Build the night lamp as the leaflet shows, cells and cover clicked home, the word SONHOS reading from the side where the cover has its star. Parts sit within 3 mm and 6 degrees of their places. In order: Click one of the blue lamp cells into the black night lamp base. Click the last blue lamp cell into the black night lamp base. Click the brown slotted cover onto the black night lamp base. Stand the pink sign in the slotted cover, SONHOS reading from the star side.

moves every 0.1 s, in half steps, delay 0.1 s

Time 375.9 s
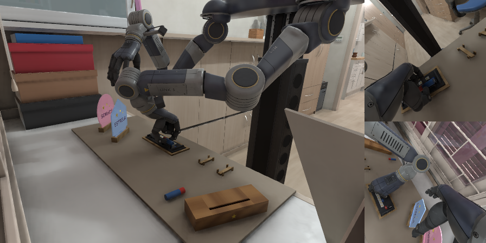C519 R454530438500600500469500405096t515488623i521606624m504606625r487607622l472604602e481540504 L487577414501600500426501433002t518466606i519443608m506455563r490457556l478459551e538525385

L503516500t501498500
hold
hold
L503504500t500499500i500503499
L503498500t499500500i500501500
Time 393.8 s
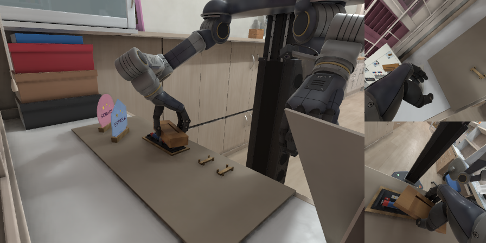C519 R488565415500600499585501552052t515511624i521578625m504578625r488578622l473577609e471519473 L556545348500600501575500567040t515480624i521426626m504425625r488425622l472423609e598557399

R481508543503472500500e479476518
R490504522502484499500e490484506
hold
hold
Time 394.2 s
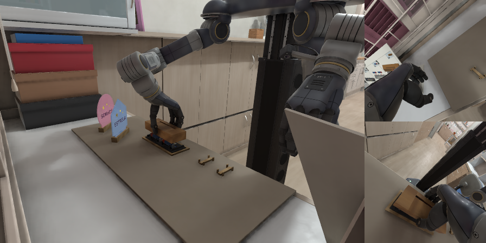C519 R484566422500600500575500567052t515511624i521578625m504578625r488578622l473577609e468515476 L556545348500600501575500567040t515480624i521426626m504425625r488425622l472423609e598557399

R501500502
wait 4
R501500502
hold
hold
hold
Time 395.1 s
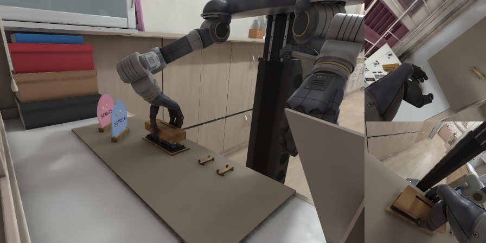C519 R484567422500600500575500566052t515511624i521578625m504578625r488578622l473577609e468515476 L556545348500600501575500567040t515480624i521426626m504425625r488425622l472423609e598557399

R501500504497500503500
R502504506493498504500t501535492i499483497m501489497e493498514
R502508509491498502500
R502508509491498502500e490494519
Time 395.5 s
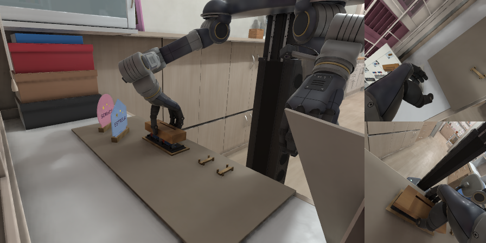C519 R484568423499600496574504567052t515511624i521578625m504578625r488578622l473577609e467515479 L556545348500600501575500567040t515480624i521426626m504425625r488425622l472423609e598557399

R502508509493498504500t501536491r500495499e490490516
R500508506e495494510
R500510503e498498504
R501510502e500498500
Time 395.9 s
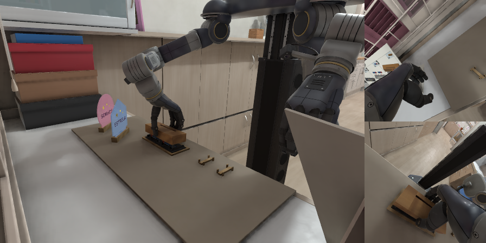C519 R484570424497600493573507568051t516511624i521578625m504578625r488578622l473577609e466514481 L556545348500600501575500567040t515480624i521426626m504425625r488425622l472423609e598557399

R501510502e500498500
R501508502e499496498
R501506502e497492500
R502506499e499492496
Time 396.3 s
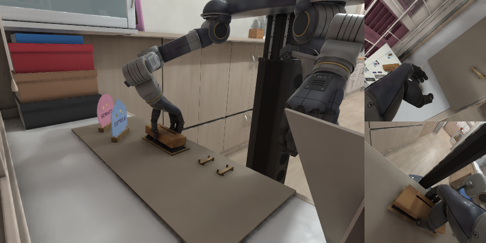C519 R484572424497600493573507568051t516511624i521578625m504578625r488578622l473577609e465513481 L556545348500600501575500567040t515480624i521426626m504425625r488425622l472423609e598557399

R500508494
R499508490
R501508489t499535492
R502508490
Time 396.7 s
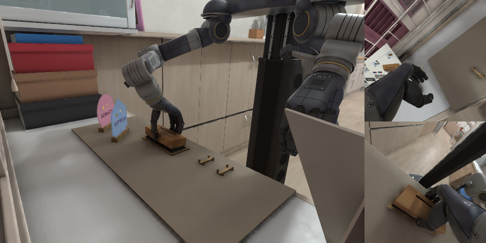C519 R484573422497600493573507568051t516511624i521578625m504578625r488578622l473577609e466512479 L556545348500600501575500567040t515480624i521426626m504425625r488425622l472423609e598557399

R502502493503500497500
R502502496505500496500
R502502496507502496500e503492482
R502502499506502498500
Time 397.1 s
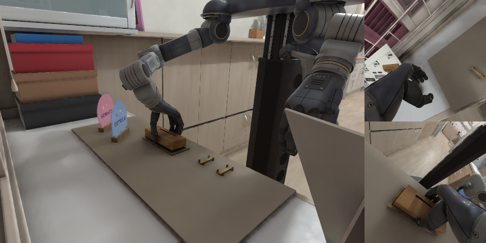C519 R484573422500600498573502568052t516511624i521578625m505578625r488578622l473577609e466512476 L556545348500600501575500567040t515480624i521426626m504425625r488425622l472423609e598557399

R501502504e496486495
R501502507e494488500
R501504504
R501508504
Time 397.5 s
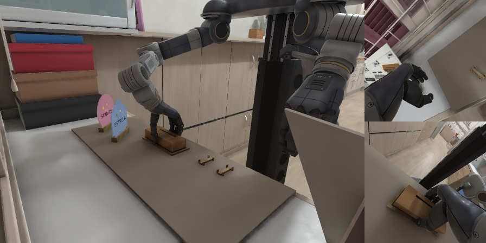C519 R484574422500600498573501568052t515511624i521578625m504578625r488578622l473577609e466510476 L556545348500600501575500567040t515480624i521426626m504425625r488425622l472423609e598557399

R500512503
R500514503t500537491
L500500503
hold
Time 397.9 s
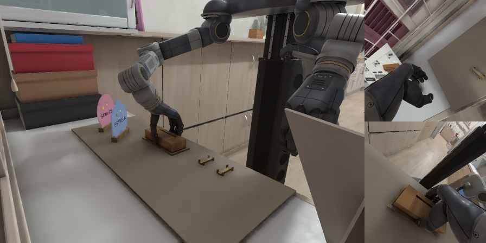C519 R484574422501600498573501568051t515511624i521578625m504578625r488578621l473577609e466510476 L556545348500600501575500567040t515480624i521426626m504425625r488425622l472423609e598557399

hold
hold
R501506502t500522497i500490499m500494499r500498500l500498500 L485492516500502500500t500496500i500506500m500505500r500505500l500506500
R501500502t500502500i500499500m500499500r500499500l500499500 L467484532500506500500
Rt500499500i500501500m500501500r500501500l500502500 L448480547499512498500t500496500i500506500m500505500r500505500l500506500
